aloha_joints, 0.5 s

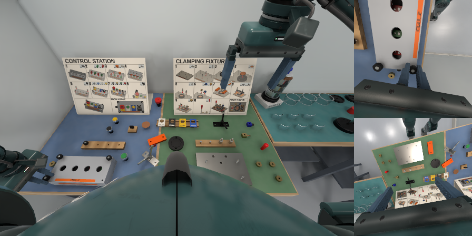R joints 96 44 -64 113 -73 115 -106, 377 -177 1241, 0 0 -100, 0 100 0, 110. L joints 1 109 -50 118 -95 39 -78, 243 478 925, 0 0 -100, -99 16 0, 17. Torso joints 507. Base. Head 0 50. Camera 106 0 1431, 64 0 -77, 0 -100 0
[0.025, 1.894, -0.873, 2.059, -1.655, 0.683, -1.358, 0.16, 1.675, 0.761, -1.124, 1.969, -1.278, 2.011, -1.850, 1.00, 0.507, 0.000, 0.000, 0.000, -0.001, 0.874]

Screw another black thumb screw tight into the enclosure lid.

[0.024, 1.891, -0.872, 2.057, -1.658, 0.683, -1.367, 0.30, 1.675, 0.759, -1.125, 1.967, -1.279, 2.012, -1.851, 1.00, 0.507, 0.000, 0.000, 0.000, -0.003, 0.872]
